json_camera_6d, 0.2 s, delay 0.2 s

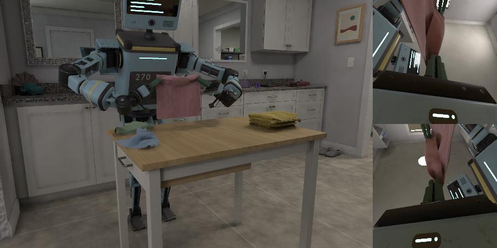R -135 -210 1202, 70 -60 38, -45 4 89, 2. L 68 -231 1303, -81 -45 -39, 45 -4 -89, 3. Base. Camera 1017, -1 -98 -18
{"right": {"position": [-0.135, -0.210, 1.202], "rotation": [0.553, 0.796, 0.246, -0.454, 0.041, 0.890], "gripper": 0.002}, "left": {"position": [0.068, -0.231, 1.303], "rotation": [-0.382, 0.894, -0.233, 0.450, -0.040, -0.892], "gripper": 0.003}, "base": [0.000, 0.000, 0.000]}

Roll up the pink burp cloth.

{"right": {"position": [-0.143, -0.211, 1.208], "rotation": [0.443, 0.774, 0.452, -0.465, -0.233, 0.854], "gripper": 0.000}, "left": {"position": [0.060, -0.233, 1.310], "rotation": [-0.492, 0.870, -0.026, 0.461, 0.235, -0.856], "gripper": 0.005}, "base": [0.000, 0.000, 0.000]}
